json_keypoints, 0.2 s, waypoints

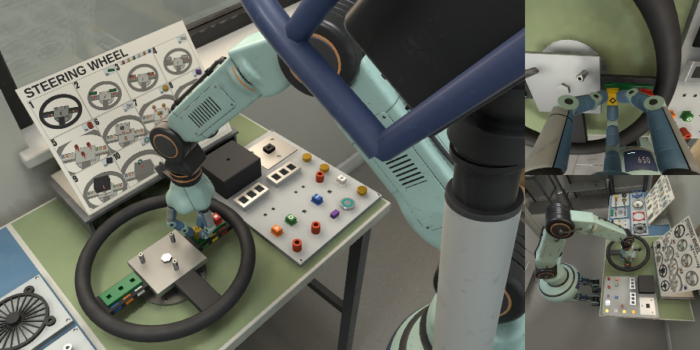R 479 112 70, 0 0 -100, -53 -84 0, 13, tips 0 -15 145, 13 7 145, -12 7 145. Base. Camera -84 494 823, 51 -53 -68, -75 -66 -5
{"arm": {"points": [478.9, 112.4, 190.4, 487.6, 126.3, 70.4, 470.1, 98.5, 70.4], "thumb": [0.0, -15.2, 145.3], "index": [12.8, 6.9, 145.3], "middle": [-11.6, 6.9, 145.4]}, "base": [0.0, 0.0, 0.000]}

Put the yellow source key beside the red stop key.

{"arm": {"points": [479.0, 112.4, 188.6, 484.4, 120.7, 68.6, 473.5, 103.9, 68.6], "thumb": [0.5, -11.3, 143.9], "index": [8.3, 2.4, 142.9], "middle": [-9.9, 6.2, 144.6]}, "base": [0.0, 0.3, 0.000]}
